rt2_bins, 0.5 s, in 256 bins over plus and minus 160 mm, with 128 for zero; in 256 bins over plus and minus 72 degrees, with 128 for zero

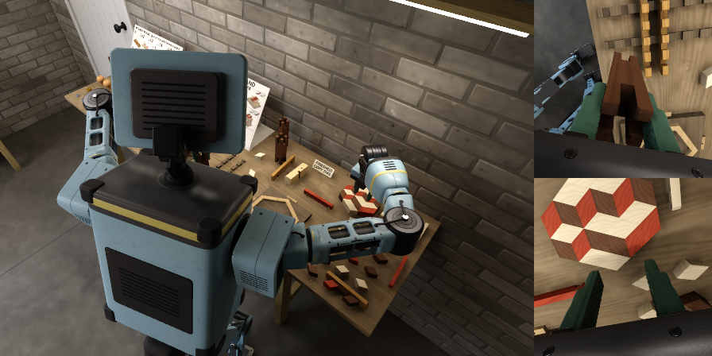R 504 -444 117, 6 -3 -100, -39 -92 0, 44. L 382 151 203, 0 0 -100, 76 -65 0, 36. Base. Camera -365 -399 1076, 63 24 -74, 36 -93 0

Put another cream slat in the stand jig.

0 156 54 118 127 122 128 152 128 128 128 128 128 128 195 128 128 128
